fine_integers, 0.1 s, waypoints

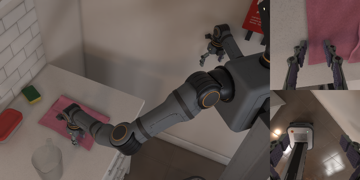R 532 -216 1015, 0 0 -100, 0 -100 0, 106. L 344 592 935, 5 -5 -100, 65 -75 7, 39. Camera -420 700 2177, 59 -29 -76, -37 -93 7
53171,-21556,101522,31393,2,-33,10595,34443,59237,93488,28798,10757,438,3866

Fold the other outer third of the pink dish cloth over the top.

53171,-21564,101502,31404,3,-17,10597,34756,58954,92852,28766,10754,416,2866
